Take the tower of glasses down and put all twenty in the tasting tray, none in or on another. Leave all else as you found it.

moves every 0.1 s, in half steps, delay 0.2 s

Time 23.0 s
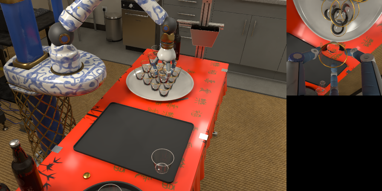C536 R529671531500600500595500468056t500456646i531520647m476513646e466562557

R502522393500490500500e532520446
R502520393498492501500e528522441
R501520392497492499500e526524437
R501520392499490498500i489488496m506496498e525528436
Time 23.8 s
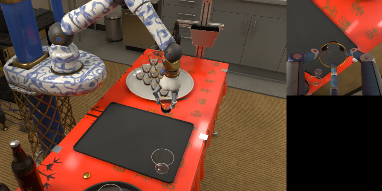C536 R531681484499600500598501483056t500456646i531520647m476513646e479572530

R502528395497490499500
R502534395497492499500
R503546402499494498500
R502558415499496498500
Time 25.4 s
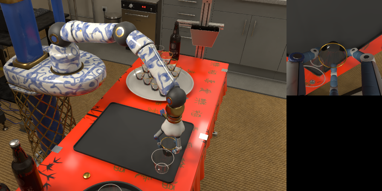C536 R531704444500600500600500492056t500456647i531520646m475513646e483603497

R501502502t500499500i501501500m498501500
Rt500498500i502501500m498501500
Rt500494500i507503500m494504500
Rt500489500i512505500m484510501
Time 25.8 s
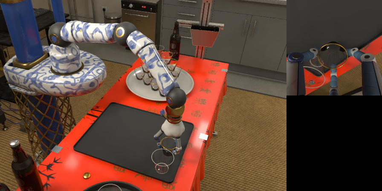C536 R531705444500600500600500492060t500453647i532521647m474513646e484603497

R500496500t500486500i515507500m479514501
R500484500i512506500m482511500
R500470500t500497500
R499450503t500502500i503501500
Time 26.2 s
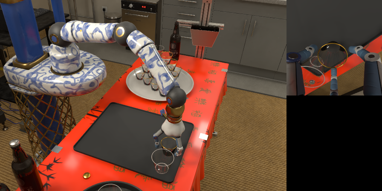C536 R531704444500600500600500492086t500443647i543526647m460522647e484603497

R499438509t500504500m498501500
R497446534
R494458563m500501500
R491466588
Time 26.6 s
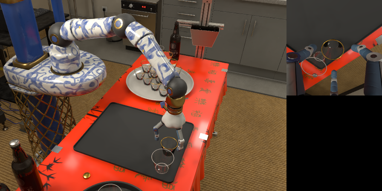C536 R531693445500600500600500492100t500441647i550529647m450528647e483595499

R490470601e495438578
R489472606e491444579
R490472608e485446575
R488472609503498501500e479450571
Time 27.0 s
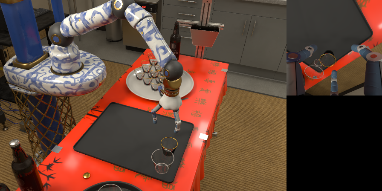C536 R529686465501600499600499492100t500442647i550529647m450529647e482581513

R489472610
R491472610
R491470610
R490472608
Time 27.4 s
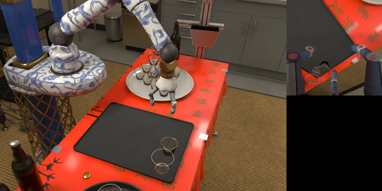C536 R527680489501600500600499493100t500442647i550529647m450529647e477569529

R489472606
R490472608501498502500
R488472609e464478560
R490472608e463480558
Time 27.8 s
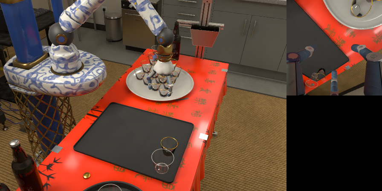C536 R525673512501600500600499493100t500442647i550529647m450529647e469561542

R490472608e463482552
R489472606
R490472608
R490472608
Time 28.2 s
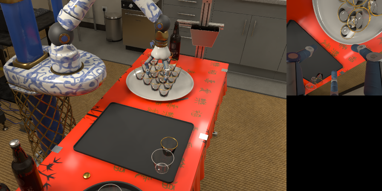C536 R522667536500600500600500494100t500442647i550529647m450529647e461556555

R490472608
R489474606500498500500
R489476606e471504540
R491482610e476510542
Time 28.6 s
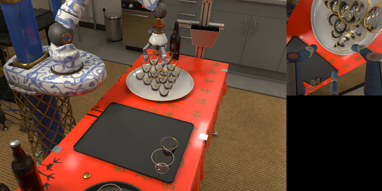C536 R520661560500600500600500494100t500442647i550529647m450529647e453553563

R491494605e484514539
R491514584e495518535
R494528559e503520529
R497530529
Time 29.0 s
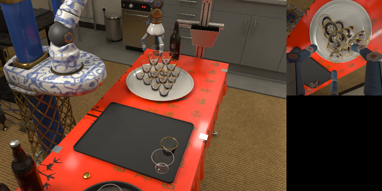C536 R517659583500600499600500494100t500442647i550529647m450529647e447555572

R499524509
R500512500
hold
hold
